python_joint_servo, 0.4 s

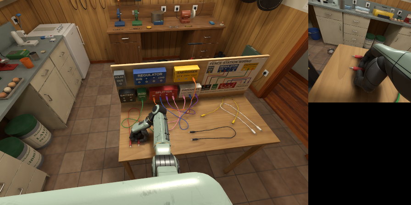R joints -85 32 55 41 -101 -71, -13 501 -3, -9 -39 -92, -97 22 0, 1, tips 23 40 127, 25 68 130, 8 53 86, -13 49 77. Torso joints 729. Base. Head 83 48. Camera 40 78 847, 8 66 -74, 99 -12 0
arm.servo_j([-1.483, 0.552, 0.958, 0.710, -1.763, -1.246])
arm.gripper.move(0.001)
arm.move_thumb(0.023, 0.040, 0.127)
arm.move_index(0.025, 0.068, 0.130)
arm.move_middle(0.008, 0.053, 0.086)
arm.move_ring(-0.013, 0.049, 0.077)
torso.move(0.729)
base.move(0.000, 0.000, 0.000)
head.move(1.452, 0.839)

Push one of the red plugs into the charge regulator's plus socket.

arm.servo_j([-1.482, 0.543, 1.003, 0.716, -1.790, -1.221])
arm.gripper.move(0.000)
arm.move_thumb(0.023, 0.045, 0.126)
arm.move_index(0.025, 0.064, 0.129)
arm.move_middle(0.008, 0.053, 0.080)
arm.move_ring(-0.013, 0.049, 0.072)
